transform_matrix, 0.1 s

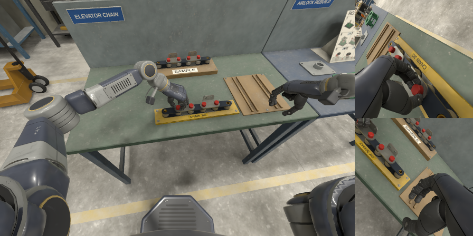R 433 -370 1043, 0 0 -100, 90 43 0, 37, tips 15 21 124, 23 72 125, 6 73 125, -10 40 66, -22 39 59. L 542 -4 919, 15 -3 -99, 9 100 -1, 14, tips 15 -32 124, 24 -61 124, 7 -61 124, -10 -43 56, -22 -41 51. Base. Head 0 54. Camera 106 -2 1434, 58 0 -81, 0 -100 0
right matrix: -0.432 0.902 0.000 0.433 0.902 0.432 0.000 -0.370 0.000 0.000 -1.000 1.043; gripper: 0.037; thumb: 0.015 0.021 0.124; index: 0.023 0.072 0.125; middle: 0.006 0.073 0.125; ring: -0.010 0.040 0.066; little: -0.022 0.039 0.059
left matrix: -0.985 0.088 0.147 0.542 0.085 0.996 -0.025 -0.004 -0.149 -0.012 -0.989 0.919; gripper: 0.014; thumb: 0.015 -0.032 0.124; index: 0.024 -0.061 0.124; middle: 0.007 -0.061 0.124; ring: -0.010 -0.043 0.056; little: -0.022 -0.041 0.051
base: 0.000 0.000 0.000
head: 0.000 0.948

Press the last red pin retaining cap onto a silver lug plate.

right matrix: -0.432 0.902 -0.001 0.432 0.902 0.432 0.000 -0.370 0.000 -0.001 -1.000 1.043; gripper: 0.036; index: 0.024 0.073 0.125; little: -0.021 0.040 0.059
left matrix: -0.985 0.088 0.146 0.541 0.085 0.996 -0.023 -0.003 -0.148 -0.011 -0.989 0.910; gripper: 0.000; thumb: 0.016 -0.047 0.119; index: 0.023 -0.055 0.122; middle: 0.006 -0.054 0.122; little: -0.021 -0.041 0.051
